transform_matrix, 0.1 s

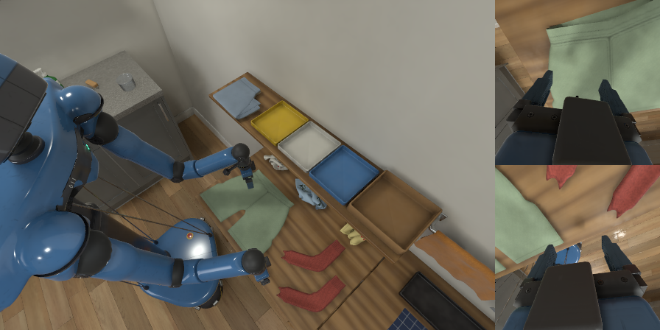R 495 -291 94, 8 4 -100, 14 -99 -3, 89. L 549 129 96, 5 0 -100, 0 -100 0, 91. Base. Camera 489 -466 1138, 6 54 -84, 97 -25 -9
right matrix: 0.987 0.143 0.077 0.495 0.140 -0.989 0.037 -0.291 0.082 -0.026 -0.996 0.094; gripper: 0.089
left matrix: 0.999 -0.001 0.052 0.549 -0.001 -1.000 0.003 0.129 0.052 -0.003 -0.999 0.096; gripper: 0.091
base: 0.000 0.000 0.000

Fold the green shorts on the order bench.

right matrix: 0.974 0.204 0.103 0.480 0.198 -0.978 0.065 -0.252 0.114 -0.043 -0.993 0.094; gripper: 0.085
left matrix: 0.997 -0.001 0.078 0.549 -0.001 -1.000 0.000 0.131 0.078 0.000 -0.997 0.095; gripper: 0.087
